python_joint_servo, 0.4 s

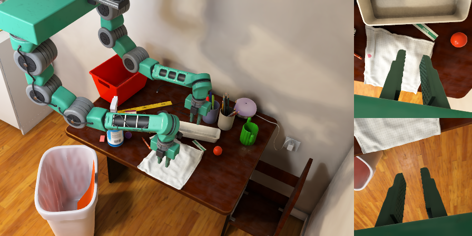R joints -12 1 46 59 129 136 50, 508 -131 910, 0 0 -100, 100 1 0, 25. L joints -8 -3 53 56 130 135 48, 506 163 909, -1 0 -100, 100 0 -1, 24. Torso joints 420. Base. Camera 963 -1022 2184, -30 64 -70, 87 49 7
right.servo_j([-0.202, 0.022, 0.809, 1.033, 2.248, 2.378, 0.874])
right.gripper.move(0.025)
left.servo_j([-0.142, -0.048, 0.922, 0.971, 2.272, 2.348, 0.841])
left.gripper.move(0.024)
torso.move(0.420)
base.move(0.000, 0.000, 0.000)

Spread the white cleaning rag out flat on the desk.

right.servo_j([-0.231, 0.282, 0.531, 0.864, 2.440, 2.065, 1.108])
left.servo_j([-0.165, 0.190, 0.651, 0.834, 2.444, 2.060, 1.051])
